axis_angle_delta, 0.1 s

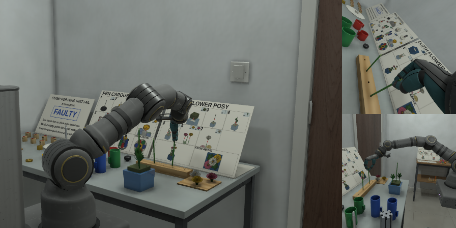R 679 141 144, 16 14 -98, 75 63 21, 0, tips 14 35 103, 14 48 105, 4 45 106. Base. Camera -529 -756 491, 79 59 -16, 61 -80 2

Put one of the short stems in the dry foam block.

position: -1.4 -0.1 5.0; rotation: -0.01 0.00 1.00 2.3; thumb: 0.0 0.2 -0.1; index: 0.0 -0.1 0.0; middle: 0.0 -0.1 -0.1
base: 0.0 0.0 0.0
